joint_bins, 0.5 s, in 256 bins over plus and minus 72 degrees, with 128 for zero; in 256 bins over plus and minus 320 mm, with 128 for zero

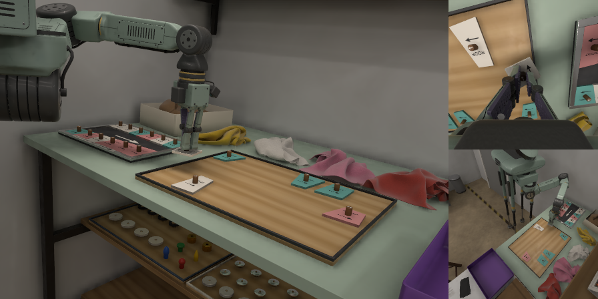R joints -73 108 79 127 69 87 -59, 589 33 79, 0 0 -100, -6 100 0, 11. Torso joints 541. Base. Camera 97 -746 319, 60 76 -26, 80 -59 9

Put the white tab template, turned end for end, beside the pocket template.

105 127 132 117 131 129 75 15 128 128 128 128
